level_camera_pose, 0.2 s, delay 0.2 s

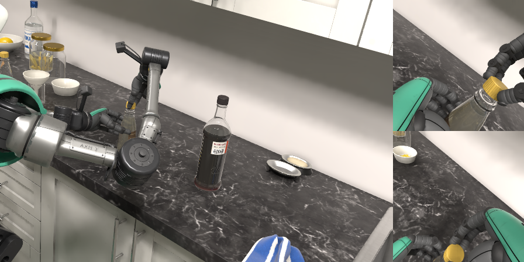R -122 529 1301, -32 95 2, 14 3 99, 21, tips 15 27 124, 23 63 125, 6 63 124, -10 43 56, -22 42 51. L -130 614 1300, 92 38 13, 14 0 -99, 43, tips 16 -16 124, 22 -72 126, 4 -75 126, -13 -73 122, -28 -70 109. Camera 706, 6 41 91, 99 -15 0
R470632575468595502514503599021t500500500i500500500m500500500r500500500l500500500 L467654575592538513514500401043t500500500i500500500m500500500r500500500l500500500

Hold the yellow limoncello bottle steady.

R469633575472596506514498599006t501518495i499492497m501494498l501499500 L467654575592538513514500401028t499482497i500509498m500507498r500504500
